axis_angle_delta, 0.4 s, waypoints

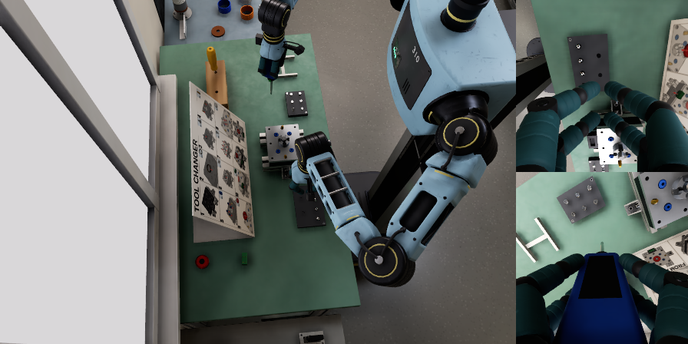R 396 -235 1078, 1 0 -100, 43 90 0, 32, tips 19 -24 129, 19 24 130, -19 26 130, -19 -25 130. L 340 146 1033, 0 1 -100, 100 -7 0, 3, tips 19 10 131, 19 -10 131, -19 -9 131, -19 10 131. Base. Camera 482 577 2106, -1 -41 -91, -100 8 -2

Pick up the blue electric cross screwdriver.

right position: -6.1 1.4 -1.8; rotation: 0.00 0.02 1.00 21.7; gripper: 1.7; thumb: -0.1 2.5 -1.0; index: 0.0 -3.9 -2.2; middle: 0.0 -3.7 -1.8; ring: 0.0 3.6 -1.8
left position: 0.0 0.0 0.0; gripper: 0.3; thumb: 0.0 0.0 -0.1; index: 0.0 0.1 0.0; middle: 0.0 0.0 0.0; ring: 0.0 0.0 0.0
base: 0.0 0.0 0.0
